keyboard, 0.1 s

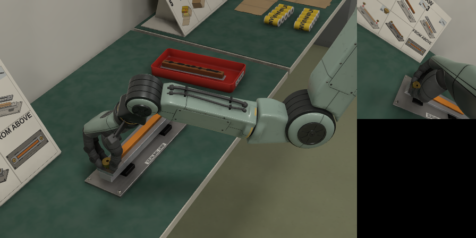R -200 817 905, 0 100 -1, -80 0 60, 18, tips 19 37 149, 30 73 149, 7 76 150, -14 51 68. Camera 1737, -2 61 79, 100 4 0

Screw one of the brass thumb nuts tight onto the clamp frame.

> thumb -2 -20 6 index 1 8 2 middle 0 13 4
